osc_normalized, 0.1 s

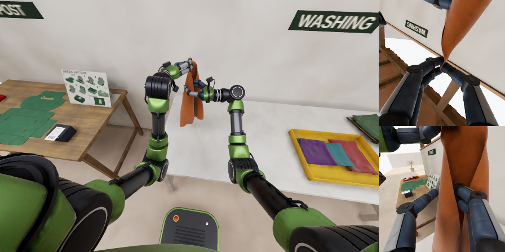R 678 96 461, 48 88 0, 88 -48 0, 13, tips 0 -15 145, 12 15 146, -12 15 146. L 692 96 571, 82 -57 0, 55 79 -26, 0, tips 0 7 146, 12 -4 148, -12 -4 148. Base. Head 8 52. Camera 110 11 861, 61 9 -79, 14 -99 0

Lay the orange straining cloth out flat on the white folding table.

[0.000, 0.003, -0.031, 0.001, -0.006, 0.012, 0.79, 0.000, 0.000, 0.000, 0.000, 0.000, 0.000, 0.000, 0.000, 0.000, 0.000, 0.000, 0.000, 0.000, 0.000, 0.000, 1.00, 0.000, 0.000, 0.000, 0.000, 0.000, 0.000, 0.000, 0.000, 0.000, 0.000, 0.000, 0.000, 0.000, 0.000]
